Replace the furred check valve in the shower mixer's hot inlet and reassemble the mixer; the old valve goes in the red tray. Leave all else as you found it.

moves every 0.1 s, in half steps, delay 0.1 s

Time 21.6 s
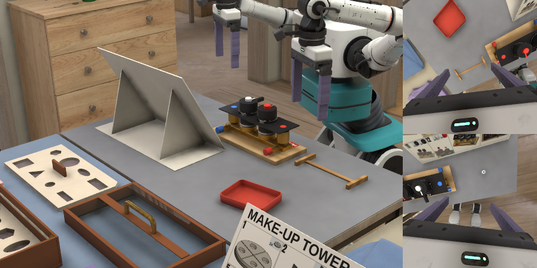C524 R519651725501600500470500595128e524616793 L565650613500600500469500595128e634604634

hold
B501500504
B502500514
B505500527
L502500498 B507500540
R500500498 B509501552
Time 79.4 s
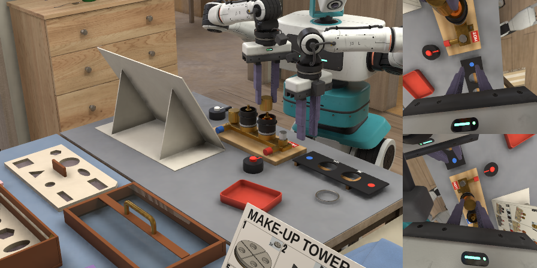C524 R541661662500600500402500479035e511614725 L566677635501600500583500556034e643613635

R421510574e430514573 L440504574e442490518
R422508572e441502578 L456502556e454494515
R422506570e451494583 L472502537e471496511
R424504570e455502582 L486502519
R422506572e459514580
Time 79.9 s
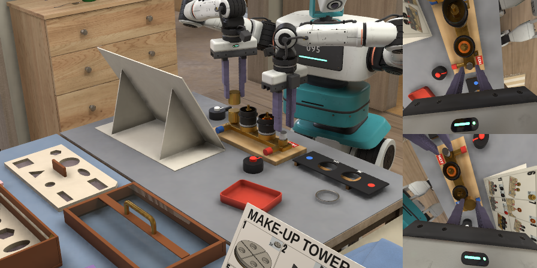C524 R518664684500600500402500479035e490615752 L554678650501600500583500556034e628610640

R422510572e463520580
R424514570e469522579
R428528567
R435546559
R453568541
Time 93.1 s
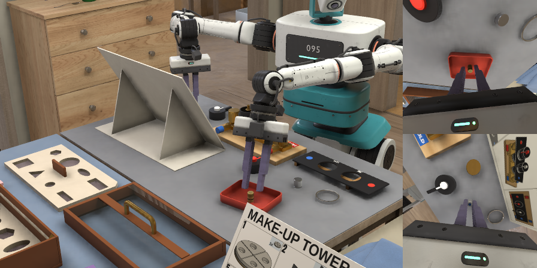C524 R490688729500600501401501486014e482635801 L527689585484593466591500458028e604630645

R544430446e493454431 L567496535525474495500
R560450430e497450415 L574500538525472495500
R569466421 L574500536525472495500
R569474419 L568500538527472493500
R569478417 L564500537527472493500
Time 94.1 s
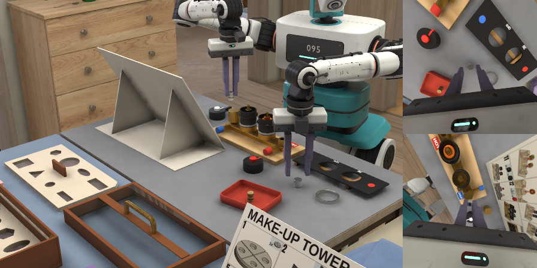C524 R524666689500600502401500486014e491614751 L557690600500600500600500499038e624627634

R571478417e560480416
R570480415e567484419
R568482415e575488422 L500502500500498500500
R568488415e579494426
R563512418e576506432 L500500500500500500500
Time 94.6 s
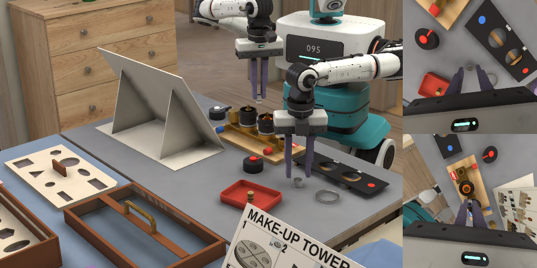C524 R543661665500600502401500486014e511610727 L557690600500600500600500499038e624627634

R558540428e565520443
R542570446e537534458
R526586467e511540473
R512576483
R503550492
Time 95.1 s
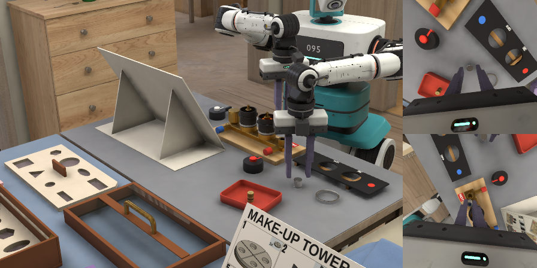C524 R555676651500600501401500486014e520618716 L557690600500600500600500499038e624627634

R498524498 L500498500
hold
hold
R500500500
L500502500
R500502500 L500512498
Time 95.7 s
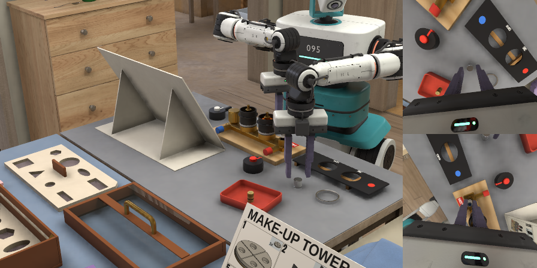C524 R555681650500600501401500486014e520620716 L557690600500600500600500499038e624627634

R498506502 L502522498
R498508500 L502526498
R498508500 L500526500500500500477
R500508500 L498518502
R500508500 L498508502
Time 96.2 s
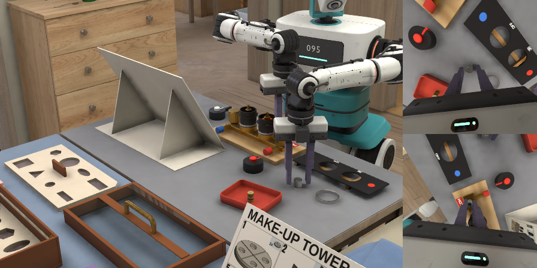C524 R555682650500600501401500486014e519621716 L557696600500600500600500499038e625630633

R500506500 L500502500
hold
hold
hold
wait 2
R500508500
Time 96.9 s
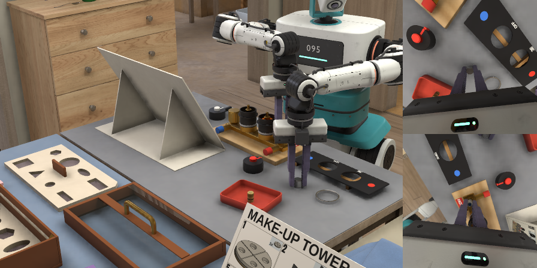C524 R555683650500600501401500486014e519621716 L557696600500600500600500499021e625630633

R500516500
R498516500
R498510500500500500515
R500504500500500500514
hold
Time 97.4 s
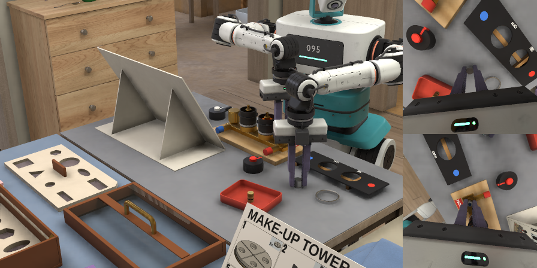C524 R554686650500600501401500486018e518623716 L557696600500600500600500499021e625630633

hold
hold
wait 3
R500486500
R498466502 L500500502
R493438507e505466511 L499488508
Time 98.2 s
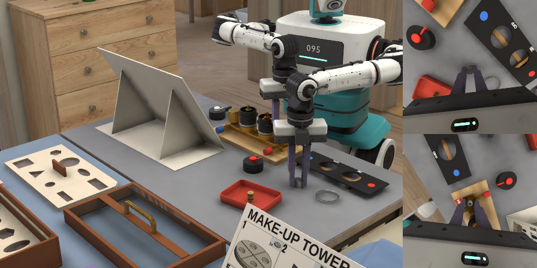C524 R555684650500600501401500486028e518622716 L557696600500600500600500499021e625630633

R484418514e500456520 L500474520
R471414527e487458527 L498466552
R457424540500498500524e470466537 L495468586
R444446552e453476547 L491470604
R433470561e439486558 L490470608
